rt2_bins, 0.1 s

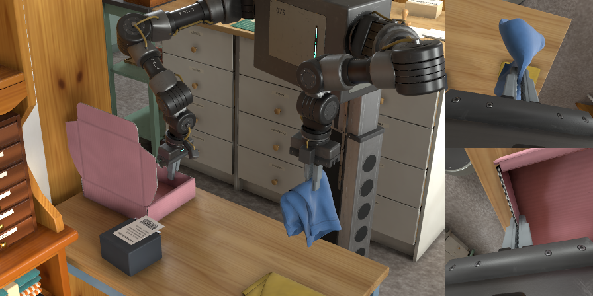R 414 -219 45, 4 -17 -98, 97 23 0, 3. L 370 315 248, 0 0 -100, -21 98 0, 8. Base. Camera 1425 1277 1109, -55 -68 -47, -78 63 0

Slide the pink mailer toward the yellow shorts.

0 126 134 128 128 128 128 254 128 128 128 128 128 128 243 128 128 128
